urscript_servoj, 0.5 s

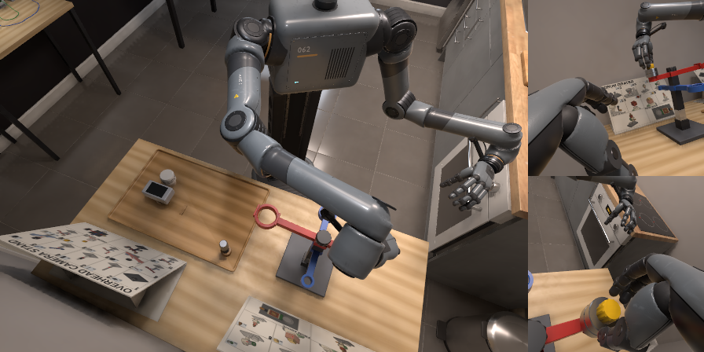R joints 78 29 -48 57 104 -87 -60, 651 -20 316, -3 -1 -100, -20 98 0, 44, tips 17 17 123, 26 77 125, 6 77 125, -13 40 67. L joints 7 19 39 95 93 -96 -43, 495 353 208, 15 -73 -67, -68 41 -60, 96, tips 17 13 122, 29 -106 123, 6 -107 125, -18 -107 121. Torso joints 745. Base. Camera 795 -291 976, -50 9 -86, 16 99 1
servoj([1.3535, 0.5011, -0.8436, 0.9921, 1.8106, -1.5193, -1.0395]) # right
rq_move(139) # right
set_thumb([0.017, 0.017, 0.123]) # right
set_index([0.026, 0.077, 0.125]) # right
set_middle([0.006, 0.077, 0.125]) # right
set_ring([-0.013, 0.040, 0.067]) # right
servoj([0.1141, 0.3300, 0.6761, 1.6608, 1.6304, -1.6776, -0.7441]) # left
rq_move(0) # left
set_thumb([0.017, 0.013, 0.122]) # left
set_index([0.029, -0.106, 0.123]) # left
set_middle([0.006, -0.107, 0.125]) # left
set_ring([-0.018, -0.107, 0.121]) # left
set_torso([0.745])
set_base([0.000, 0.000, 0.0000])

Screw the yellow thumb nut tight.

servoj([1.4009, 0.4312, -0.8395, 0.8532, 1.8214, -1.6063, -1.1838]) # right
rq_move(233) # right
set_thumb([0.017, 0.029, 0.123]) # right
set_index([0.025, 0.065, 0.124]) # right
set_middle([0.006, 0.064, 0.125]) # right
set_ring([-0.013, 0.040, 0.066]) # right
servoj([0.1156, 0.3314, 0.6769, 1.6563, 1.6317, -1.6789, -0.7454]) # left
set_base([0.000, 0.000, 0.0001])
